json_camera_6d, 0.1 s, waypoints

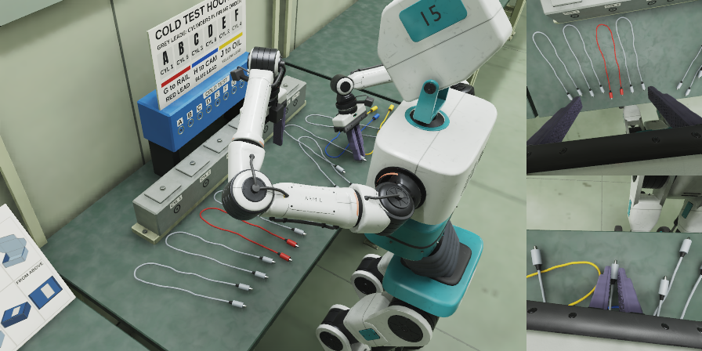R 331 -71 1685, 30 86 41, -67 50 -55, 14. L -1 -53 1220, -1 73 68, 56 -56 61, 128. Base. Camera 1103, 1 -73 -68
{"right": {"position": [0.331, -0.071, 1.685], "rotation": [0.678, 0.109, -0.727, -0.670, 0.498, -0.551], "gripper": 0.014}, "left": {"position": [-0.001, -0.053, 1.220], "rotation": [-0.830, -0.388, 0.401, 0.558, -0.558, 0.615], "gripper": 0.128}, "base": [0.000, 0.000, 0.000]}

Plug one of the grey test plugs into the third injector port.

{"right": {"position": [0.325, -0.093, 1.666], "rotation": [0.612, 0.153, -0.776, -0.743, 0.447, -0.498], "gripper": 0.000}, "left": {"position": [-0.001, -0.053, 1.220], "rotation": [-0.830, -0.388, 0.401, 0.558, -0.558, 0.615], "gripper": 0.128}, "base": [-0.001, 0.000, 0.000]}
